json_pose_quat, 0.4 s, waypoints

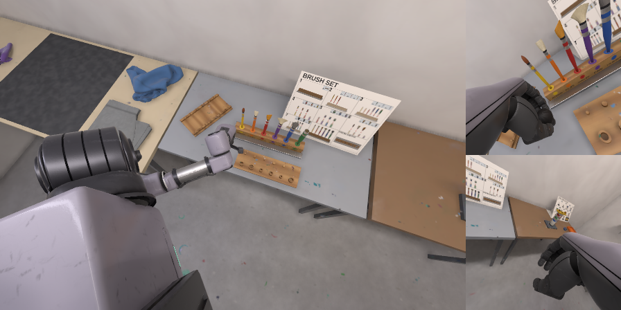R 440 -311 1120, 0 1 -100, 100 0 0, 24, tips 15 27 124, 22 66 125, 5 66 125, -11 40 66, -27 38 60. L 338 396 911, 0 0 -100, -64 -77 0, 22, tips 15 -27 124, 22 -64 125, 5 -63 125, -12 -42 56, -28 -39 52. Base. Head 64 68. Camera 185 51 1684, 16 34 -93, 90 -44 0
{"right": {"position": [0.440, -0.311, 1.120], "rotation": [0.003, -0.707, -0.707, -0.002], "gripper": 0.024, "thumb": [0.015, 0.027, 0.124], "index": [0.022, 0.066, 0.125], "middle": [0.005, 0.066, 0.125], "ring": [-0.011, 0.040, 0.066], "little": [-0.027, 0.038, 0.060]}, "left": {"position": [0.338, 0.396, 0.911], "rotation": [0.001, -0.941, 0.340, -0.001], "gripper": 0.022, "thumb": [0.015, -0.027, 0.124], "index": [0.022, -0.064, 0.125], "middle": [0.005, -0.063, 0.125], "ring": [-0.012, -0.042, 0.056], "little": [-0.028, -0.039, 0.052]}, "base": [0.000, 0.000, 0.000], "head": [1.120, 1.188]}

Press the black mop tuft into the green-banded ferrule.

{"right": {"index": [0.023, 0.066, 0.125], "ring": [-0.011, 0.040, 0.065], "little": [-0.027, 0.038, 0.059]}, "left": {"position": [0.416, 0.351, 0.971], "rotation": [0.001, -0.934, 0.358, -0.005], "gripper": 0.007, "thumb": [0.017, -0.047, 0.118], "index": [0.021, -0.056, 0.122], "middle": [0.005, -0.053, 0.121], "little": [-0.027, -0.039, 0.052]}}
